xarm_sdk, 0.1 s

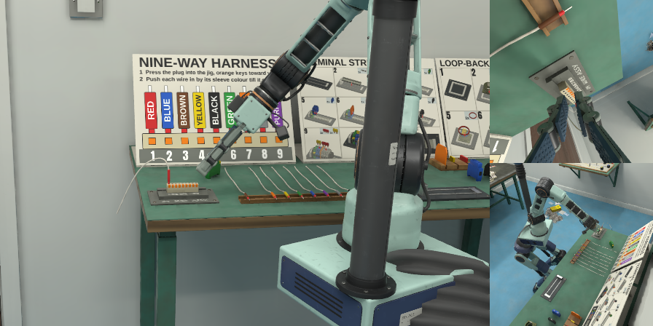R 508 68 75, 23 60 -77, -83 53 16, 15. Base. Camera -752 818 520, 79 -54 -28, -55 -83 5
arm.set_servo_cartesian([507.6, 68.4, 75.0, 168.0, 38.4, -129.8])
arm.set_gripper_position(92)
base.move(0.0, 0.0, 0.0)

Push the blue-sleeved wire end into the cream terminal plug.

arm.set_servo_cartesian([487.9, 34.4, 81.8, 162.1, 23.7, -143.4])
arm.set_gripper_position(123)
base.move(-0.2, -0.1, 0.0)
